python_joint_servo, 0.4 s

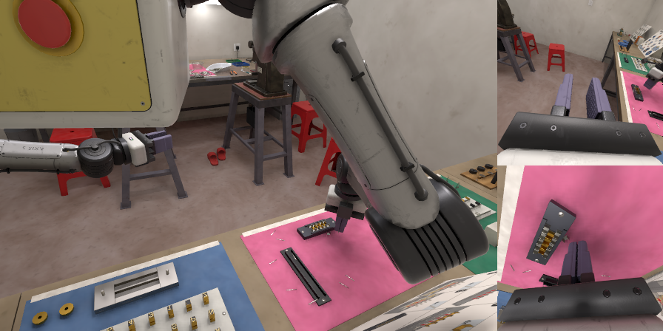R joints -33 30 19 101 37 -77 16, 194 -508 49, 0 0 -100, -46 -89 0, 1. L joints 28 32 -85 107 -83 -25 116, 371 -43 221, 56 -83 0, -83 -56 0, 24. Torso joints 546. Base. Camera -339 -189 554, 86 -11 -51, -10 -99 3
right.servo_j([-0.575, 0.530, 0.338, 1.769, 0.640, -1.348, 0.286])
right.gripper.move(0.001)
left.servo_j([0.484, 0.559, -1.483, 1.871, -1.455, -0.432, 2.030])
left.gripper.move(0.024)
torso.move(0.546)
base.move(0.000, 0.000, 0.000)

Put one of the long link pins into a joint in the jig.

right.servo_j([-0.537, 0.609, 0.228, 1.764, 0.660, -1.325, 0.104])
right.gripper.move(0.000)
